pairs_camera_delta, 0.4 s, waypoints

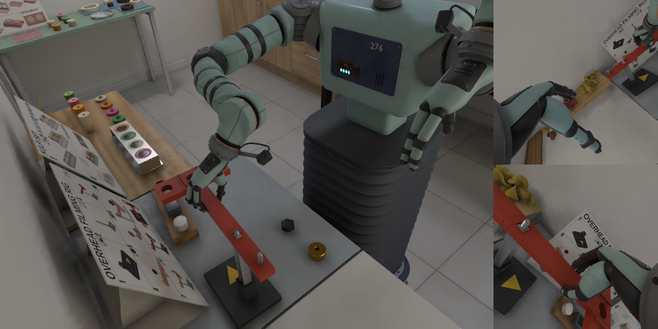R -79 79 735, 3 73 68, -84 38 -38, 27, tips 13 18 104, 20 57 105, 5 57 105. L 249 -29 473, 9 76 64, 76 -47 45, 81, tips 13 10 103, 20 -89 104, 5 -90 105. Base. Camera 761, -9 -76 -64

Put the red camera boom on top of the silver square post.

R: position x=+1 y=+3 z=+1 grip=-15 thumb thumb_x=+1 thumb_y=+10 thumb_z=-2 index index_x=-1 index_y=-5 index_z=-2 middle middle_x=+0 middle_y=-4 middle_z=-2 | L: position x=+0 y=+0 z=+0 index index_x=+0 index_y=+0 index_z=+0 middle middle_x=+0 middle_y=+0 middle_z=+0 | base forward=+0 left=+0 turn_left=+0.0
